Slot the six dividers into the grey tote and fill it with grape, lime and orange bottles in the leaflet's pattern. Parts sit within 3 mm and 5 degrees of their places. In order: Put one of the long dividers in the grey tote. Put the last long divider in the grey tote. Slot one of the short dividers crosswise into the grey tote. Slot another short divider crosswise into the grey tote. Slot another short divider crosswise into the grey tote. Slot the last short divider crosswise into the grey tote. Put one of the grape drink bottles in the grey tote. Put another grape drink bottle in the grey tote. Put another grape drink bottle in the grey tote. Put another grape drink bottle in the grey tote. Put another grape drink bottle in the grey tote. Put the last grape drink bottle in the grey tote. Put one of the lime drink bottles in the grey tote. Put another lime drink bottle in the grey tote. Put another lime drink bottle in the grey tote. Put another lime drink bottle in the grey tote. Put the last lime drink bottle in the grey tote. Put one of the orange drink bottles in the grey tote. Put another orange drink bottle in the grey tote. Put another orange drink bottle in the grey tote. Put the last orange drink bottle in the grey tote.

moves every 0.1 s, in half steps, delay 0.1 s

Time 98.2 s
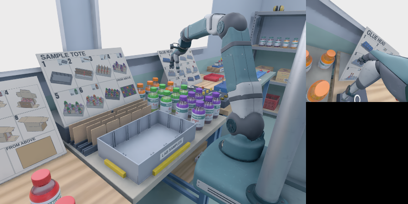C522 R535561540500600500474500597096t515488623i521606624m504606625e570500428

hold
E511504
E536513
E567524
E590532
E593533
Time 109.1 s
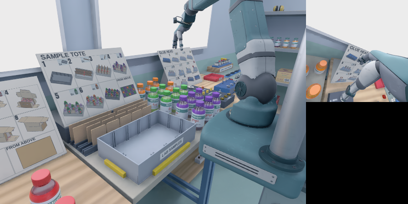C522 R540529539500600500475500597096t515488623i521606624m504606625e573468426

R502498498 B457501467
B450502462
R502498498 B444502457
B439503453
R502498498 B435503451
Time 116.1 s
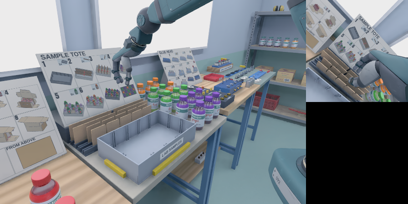C522 R473550420501600500422501563024t515526625i521565626m504566626e563471351

R513538518t500503499i500497499m500497499
R510528516500502500500t500501500i500499500m500499500
R507518510500502500500t500501500
Ri500501500
R501502501
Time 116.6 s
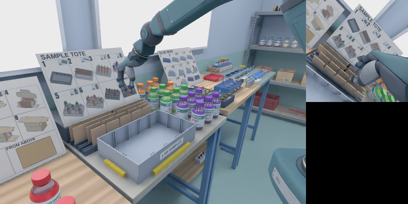C522 R476559424500600501424500565018t515530624i521563625m504563625e562472354

R500500500
hold
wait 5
R499506501
R497514503
R497528506
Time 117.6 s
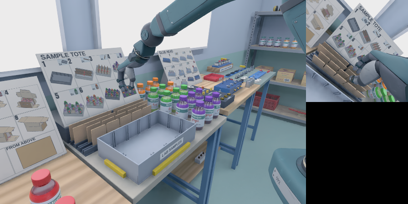C522 R476559424500600501424500565018t515530625i521563625m504563626e561473354

R496538507
R494544509
R492544509
R490544510
R493546510500500500500
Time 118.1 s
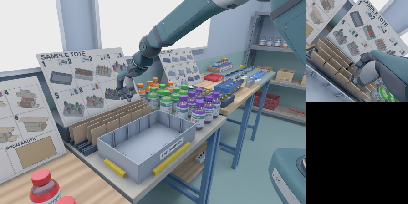C522 R474570427501600501424500565018t515530625i521563625m504563626e556477359

R493546510
R494542509
R494530506
R497518503
R499508501
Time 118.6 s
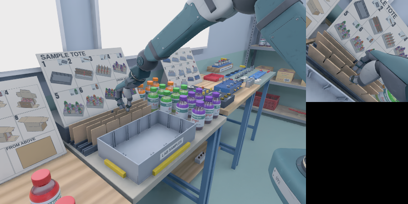C522 R472580429501600501424500565018t515530625i521563625m504563626e553482362

hold
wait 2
Rt500503499m500499499
R500502500t500507498i500497499m500497499
R500506500t500502500i500499500m500499500
R501508499t500505499i500497500m500498500
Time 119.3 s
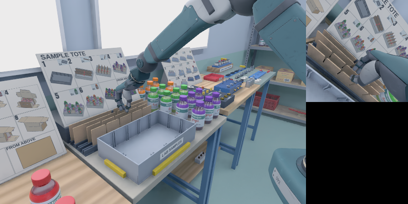C522 R472582429501600501424500565012t515534623i521562625m504562625e552482363

R501510499t501509497i500494498m500497499
R500510500t500499500i500501500m500499500
R501512501t499494502i500502501m500501501
R501512501
R501512499t500497501
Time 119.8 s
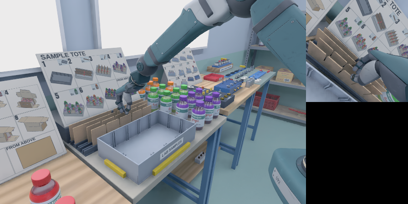C522 R472585429501600501424500565012t515534624i521561625m504561625e551483363

R500510500
R500510500
R500512500
R501512499
R500510500
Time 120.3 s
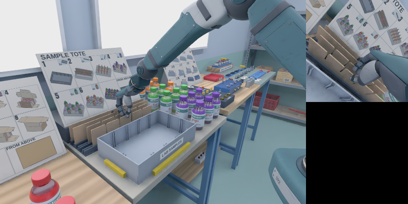C522 R473588429501600501424500565013t515533624i521561625m504561626e551485364

R500510500
R500514500
R500500500m500501500
hold
hold
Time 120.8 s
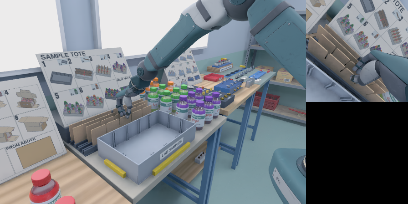C522 R472588429500600501424499565013t515533624i521561625m504561625e550485365

hold
hold
hold
R500500500500500500500t500501500i500498500m500499500
R501500499501500501500t500507498i500496499m500498499
R501502499504500504500t501515495i499491497m500495498
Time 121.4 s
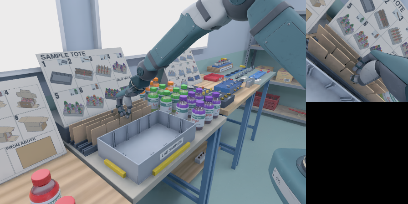C522 R473588429500600501424499565012t515533624i521560625m504561625e550485365

R500502497506500506500t502522491i499486494m500493497
R500500497506500506500t502516494i499490496
R499500499506500506500t502512496m500498500
R499500499504500504500i500492497
R499502499t502511496
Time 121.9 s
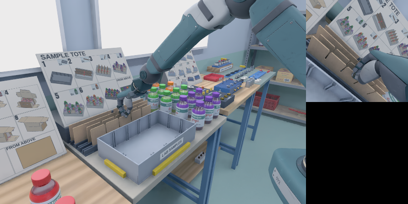C522 R473589428495600506424493565000t515542622i520555624m504556624e551484364

R497504500501500501500t502509497i500493498
R499506499t501507497i500494498
R499508499t501506498i500496499m500499500
R499500501t501503499i500497499m500500501
hold
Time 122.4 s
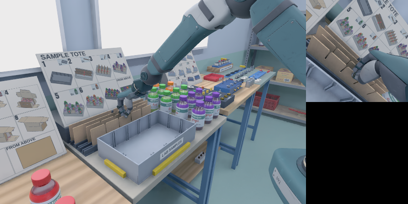C522 R473589428494600507424491565000t515542622i521555624m504556624e551484364

Rt501504499i500496499m500499500
Rt501505499
R499502499
Rt501506498m500498499
Rt501503499i500498499m500499499
Rt501500500i500499500m501500500
Rt500498500i500502500m500502500
Rt500498500i500502500m500503500
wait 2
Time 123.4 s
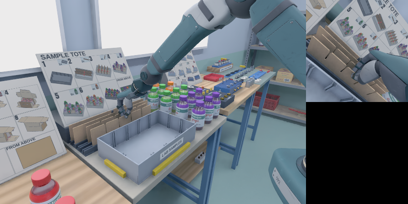C522 R472589428494600507424491565003t515539623i521557625m504558624e551484364

hold
R500500497503500503500
R501500496
R501502496503500503500t500499500
R501504499t500497501i500501501m500501501
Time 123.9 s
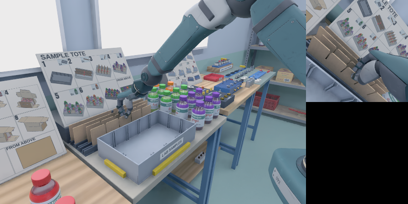C522 R473589428493599508424489565004t515539623i521557625m504559625e551483363

R500504500t500496501i500502500
R500504500t500496501i500502500
R501504499
R501506499
R499506501
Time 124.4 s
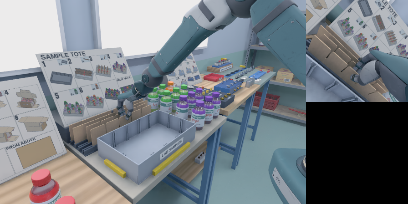C522 R473590428492599509424488564010t515534624i521560625m504560625e551483363

R497506500m500501500
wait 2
Rm500504501
hold
Rt500504500i500497500m500497501
R499500501
Rt500504500i500496500m500496500
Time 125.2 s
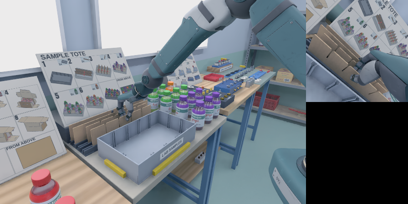C522 R473591428492599509424488564007t515536624i521558625m504557625e551484364

R499500501t500504500i500496500m500495500
R497498500i500496500m500495500
Rt500499500i500496500m500501500
R499500501t500504499m500498499
Rt502517494i499492496m500494497
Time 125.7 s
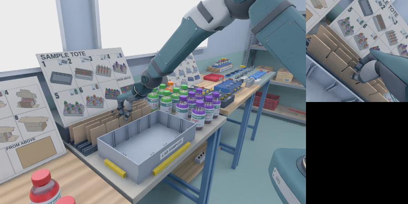C522 R472591428492599508424489564001t515537625i521553625m504554626e551484364

Rt503528487i499485492m500490495
Rt504531484i499482490m501489494
Rt504529485
R500498500m501488494
R500494500
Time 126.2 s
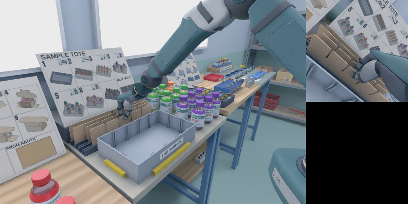C522 R472591428492599508424489564000t515541623i520553624m505553625e551484364

R500490500
R500484500
R500480500
R500478500
R500474500
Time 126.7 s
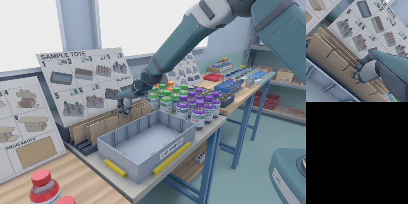C522 R472587428492599508424489564000t515541623i519553624m504553626e552483363

R501468501
R501462501
R500458500
R500454500
R500452500
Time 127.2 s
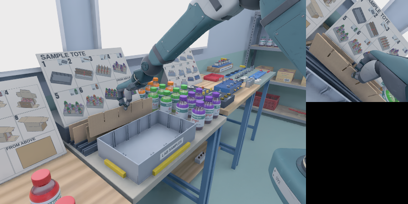C522 R472578428492599509424488564000t515541623i519553624m504553625e555479360

R501452499
R503454497
R511460491
R521472482
R531486474
